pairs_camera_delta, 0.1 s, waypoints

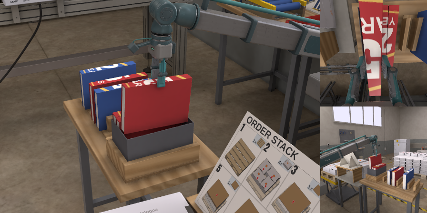R -7 -87 1412, -7 88 47, -44 -45 78, 34. Camera 935, 1 -87 -50

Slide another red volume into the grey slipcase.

position x=-8 y=+41 z=+19 rotation rx=+1.5 ry=+1.3 rz=-2.4 grip=-34
